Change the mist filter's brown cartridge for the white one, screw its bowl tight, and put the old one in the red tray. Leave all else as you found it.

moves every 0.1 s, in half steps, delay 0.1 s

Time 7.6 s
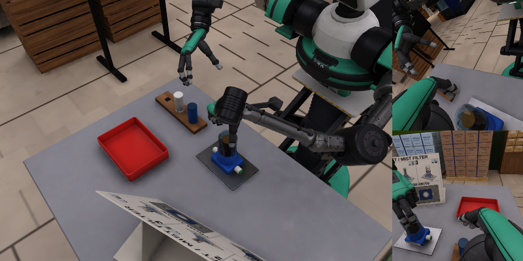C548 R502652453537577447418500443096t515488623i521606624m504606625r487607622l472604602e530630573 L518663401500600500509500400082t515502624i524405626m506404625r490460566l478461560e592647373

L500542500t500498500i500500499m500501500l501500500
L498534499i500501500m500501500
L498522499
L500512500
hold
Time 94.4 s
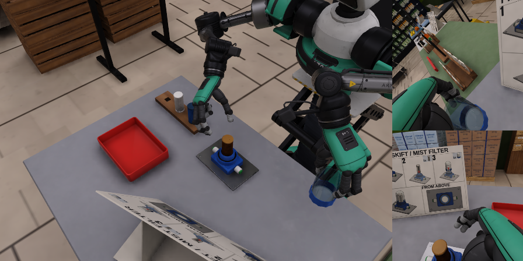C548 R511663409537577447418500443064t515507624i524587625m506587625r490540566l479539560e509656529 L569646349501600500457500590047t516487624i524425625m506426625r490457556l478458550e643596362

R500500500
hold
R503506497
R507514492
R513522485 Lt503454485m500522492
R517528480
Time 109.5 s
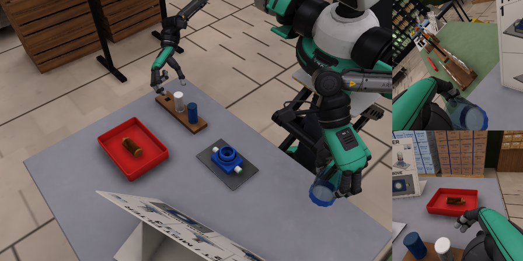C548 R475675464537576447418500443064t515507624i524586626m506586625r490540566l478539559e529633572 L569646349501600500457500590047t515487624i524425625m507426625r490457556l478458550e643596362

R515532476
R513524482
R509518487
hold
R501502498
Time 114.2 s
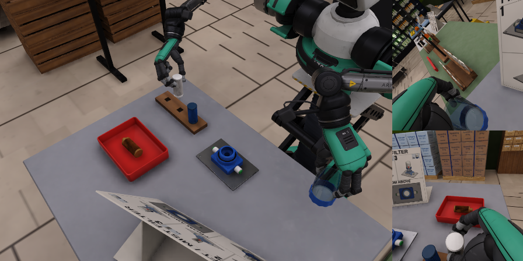C548 R480661458537577447418500443024t513525624i526562625m510566625r490543556l478542551e527633570 L569646349501600500457500590047t515487624i524425625m507426625r490457556l478458550e643596362

R528464456
R535476445t508543479m493477489
R540488436
R541496432t509544479e468502464
R544498432
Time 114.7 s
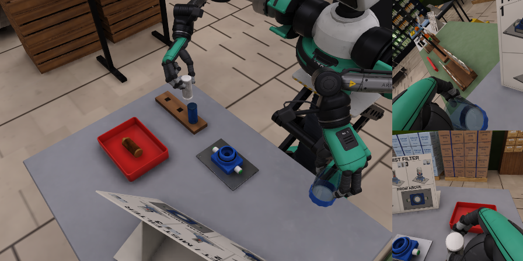C548 R489655444537576447418500443024t515525624i525562625m509566625r490543556l478542551e521634564 L569646349501600500457500590047t515487624i524425625m507426625r490457556l478458550e643596362

R545496430
R544498429
R542498431
R541498432
R540502434
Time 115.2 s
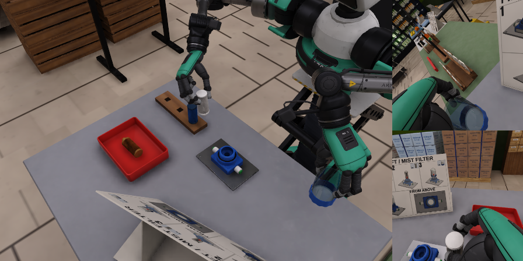C548 R501654426537577447418500443024t518525624i525563625m508565625r490543556l478542551e512635550 L569646349501600500457500590047t515487624i524425625m507426625r490457556l478458550e643596362

R541504432t504543480i495479492m497479490
R541508432
R540512434e482502436
R537520442
R534526452t502543480i498477491m500481491
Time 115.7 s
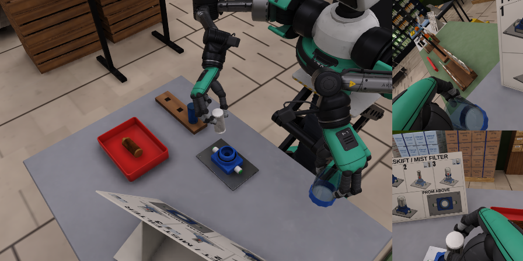C548 R511656408537577447418500443024t519525624i523564626m506564625r490543556l478542551e506637533 L569646349501600500457500590047t515487624i524425625m507426625r490457556l478458550e643596362

R526534464
R515532476
R511526488t501543480i495480492m498480491
hold
hold
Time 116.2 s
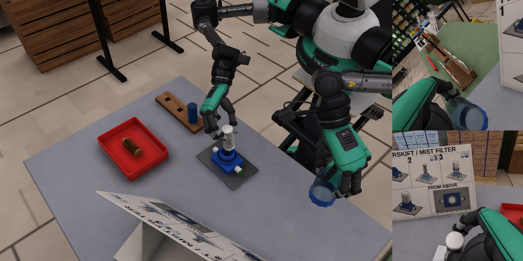C548 R517664401537577447418500443024t518525624i525563626m507565625r490543556l478542551e505640524 L569647349501600500457500590047t515487624i524425625m507426625r490457556l478458550e643595363

Ri497479491m498480490
hold
hold
R500502500500500503500
R502504501502500504500t501542480i496480492m501481491
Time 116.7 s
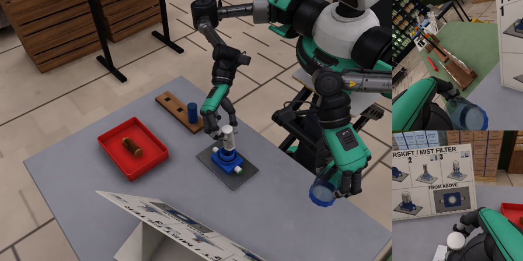C548 R517664401537577447418500443023t518525624i525562625m504564625r490543556l478542551e505641524 L569646349501600500457500590047t515487624i524425625m507426625r490457556l478458550e643595363

R503508503503500505500
R502510501503500508500
R502510501503500508500
R503510503503500508500
R503510503503500508500
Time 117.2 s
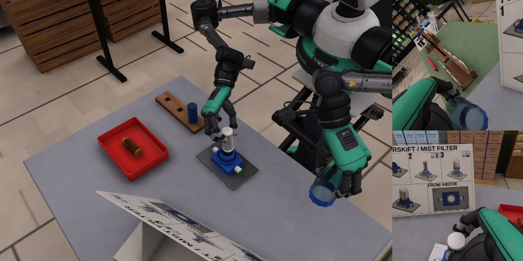C548 R517667401532580449418496443023t517526624i525562625m504565625r490543556l478542551e505641524 L569646349501600500457500590047t515487624i524425625m507426625r490457556l478458550e643595363

R502510501503500508500
R503508500503500505500
R503506500502500504500t501542481m502480491
hold
hold
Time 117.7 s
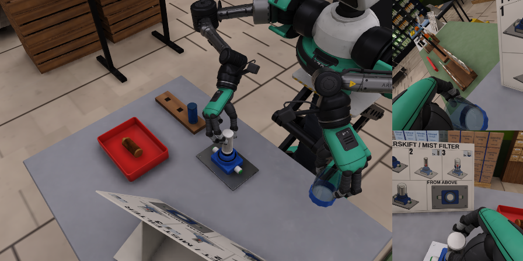C548 R517669402527583451418493443023t516526624i525562625m506565625r490543556l478542551e505641523 L569647349501600500457500590047t515487624i524425625m507426625r490457556l478458550e643595363

Rm498478490
hold
Rt506541481m498476488
R500498500503500500500
R501498498504500498500
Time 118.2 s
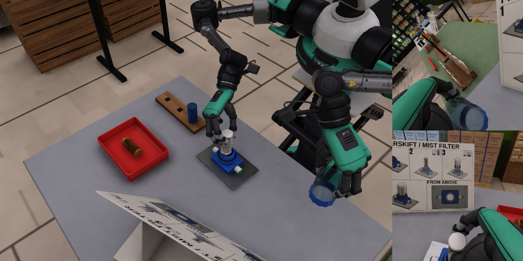C548 R517669402527583451418493443023t512526624i525562625m507567626r490543556l478542551e505641523 L569646349501600500457500590047t515487624i524425625m507426625r490457556l478458550e643595363

R501500498507500498500
R503500497508500497500t509541481
R500500497508500497500
R500498497508500497500
R503498497507500498500
